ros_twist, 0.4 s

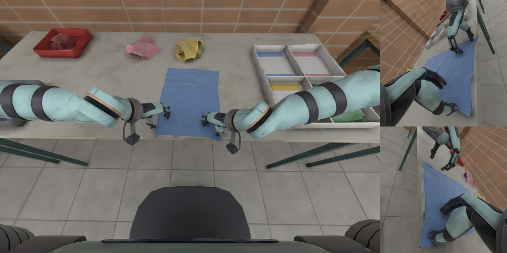R 404 -78 13, 2 2 -100, 71 71 3, 48, tips 12 8 104, 18 68 106, 4 69 105. L 418 107 47, 3 -3 -100, -71 71 -5, 45, tips 12 -11 104, 18 -68 105, 3 -68 105. Base. Head 0 49. Camera 190 1 446, 46 0 -89, 0 -100 0

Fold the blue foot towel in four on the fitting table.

right_twist: {linear: {x: -0.001, y: -0.001, z: 0.000}, angular: {x: 0.00, y: 0.00, z: 0.00}}
right_gripper: {position: 0.039}
right_thumb: {thumb_x: -0.001, thumb_y: -0.030, thumb_z: 0.005}
right_index: {index_x: 0.000, index_y: 0.010, index_z: 0.002}
right_middle: {middle_x: 0.000, middle_y: 0.000, middle_z: 0.002}
left_twist: {linear: {x: 0.000, y: -0.001, z: 0.000}, angular: {x: 0.00, y: 0.00, z: 0.00}}
left_gripper: {position: 0.045}
left_thumb: {thumb_x: 0.000, thumb_y: 0.000, thumb_z: 0.000}
left_index: {index_x: 0.000, index_y: 0.000, index_z: 0.000}
left_middle: {middle_x: 0.000, middle_y: 0.000, middle_z: 0.000}
cmd_vel: {linear: {x: 0.000, y: 0.000}, angular: {z: 0.000}}
head: {pan: 0.00, tilt: 0.00}
